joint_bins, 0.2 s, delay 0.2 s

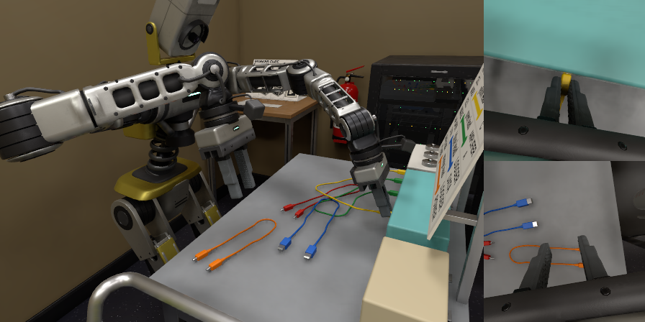R joints 103 67 -85 122 89 -91 55, 414 -262 1027, 29 0 -96, 0 -100 0, 36. L joints 97 0 -116 53 91 -60 56, 631 11 900, 40 0 -92, 0 -100 0, 11. Torso joints 381. Base. Camera 701 -727 1292, -49 79 -37, 86 51 -3

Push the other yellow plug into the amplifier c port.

128 128 128 128 128 128 128 84 128 128 128 128 128 128 128 58 128 128 128 128
